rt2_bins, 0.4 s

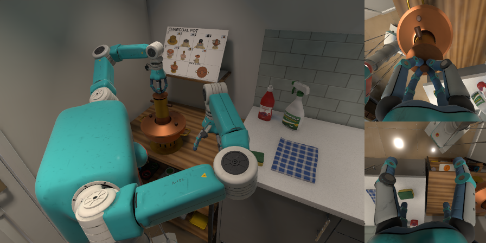R 417 -32 343, 0 0 -100, 0 100 0, 126, tips 0 -73 123, 72 0 123, 0 72 123, -72 0 123. L 306 419 374, -1 1 -100, 29 96 0, 12, tips 0 12 123, 14 0 122, 0 -13 123, -12 0 123. Base. Camera 162 -586 882, 20 79 -58, 96 -29 -6

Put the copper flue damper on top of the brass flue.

0 128 128 128 128 128 128 0 128 128 128 128 128 128 128 128 128 128 128 128 128 128 120 128 128 128 255 128 128 129 128 128 128 128 127 129 128 128 128 128 128 128
